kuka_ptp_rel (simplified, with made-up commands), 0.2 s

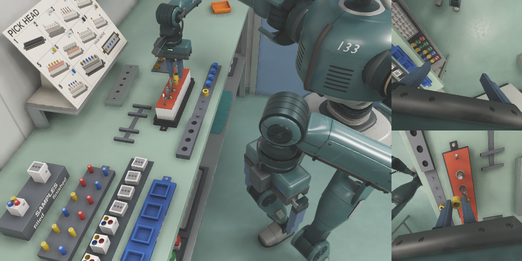R joints 95 89 -94 120 -89 91 -13, 342 -396 131, -1 1 -100, 71 -70 -1, 21. L joints 99 46 -77 96 -81 109 -128, 466 229 265, 0 0 -100, 0 100 0, 110. Torso joints 428. Base. Camera 745 491 822, -33 -63 -70, -86 51 -6

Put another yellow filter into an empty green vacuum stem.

R: PTP_REL {A1 -0.11, A2 -1.70, A3 0.51, A4 -3.21, A5 0.23, A6 0.35, A7 -1.51}
R: GRIP(10.9)
